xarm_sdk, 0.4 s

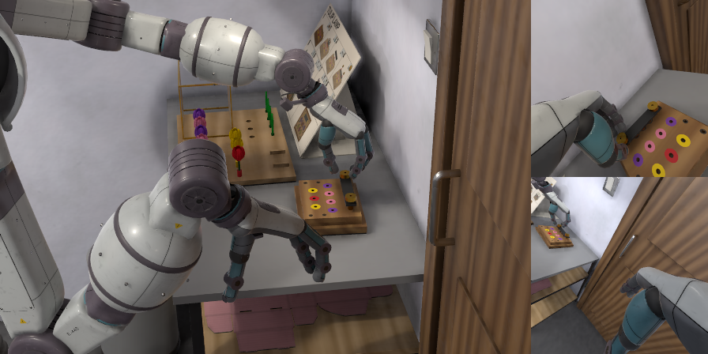R 418 -406 257, 0 0 -100, 100 0 0, 119, tips 21 -13 152, 30 130 154, 6 130 155. L 846 122 87, 0 0 -100, -78 63 0, 24, tips 21 -36 153, 34 -81 155, 8 -79 154. Base. Camera -42 -1424 1068, 36 80 -49, 90 -42 -3
right.set_servo_cartesian([418.5, -406.4, 257.4, 180.0, 0.0, 90.0])
right.set_gripper_position(850)
right.move_thumb(21.3, -13.5, 151.9)
right.move_index(30.0, 129.6, 153.6)
right.move_middle(5.7, 130.2, 154.5)
left.set_servo_cartesian([846.4, 122.2, 86.8, -179.9, -0.3, -128.9])
left.set_gripper_position(170)
left.move_thumb(21.2, -36.2, 152.8)
left.move_index(33.7, -81.4, 154.8)
left.move_middle(8.5, -79.3, 154.1)
base.move(0.0, 0.0, 0.0)

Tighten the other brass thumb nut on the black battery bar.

right.set_servo_cartesian([418.4, -406.3, 257.4, 180.0, 0.0, 90.0])
left.set_servo_cartesian([843.2, 121.1, 86.3, -180.0, -0.3, -101.4])
left.set_gripper_position(177)
left.move_thumb(21.3, -35.5, 152.9)
left.move_index(33.6, -81.1, 154.9)
left.move_middle(8.5, -80.1, 154.1)
base.move(0.0, 0.2, 0.0)
